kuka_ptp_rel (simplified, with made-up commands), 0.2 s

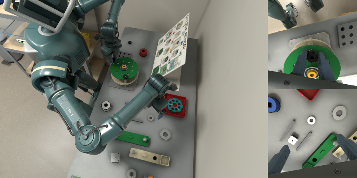R joints 102 60 -89 98 -83 101 6, 462 -319 181, 0 0 -100, 54 -84 0, 106. L joints 109 19 -94 124 106 -83 59, 284 17 150, 1 0 -100, 70 72 1, 24. Torso joints 373. Base. Camera 330 -622 883, 7 50 -86, 100 -8 3

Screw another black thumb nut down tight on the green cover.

L: PTP_REL {A1 -0.30, A2 -0.92, A3 -0.40, A4 -0.52, A5 -0.05, A6 0.42, A7 2.61}
L: GRIP(16.9)
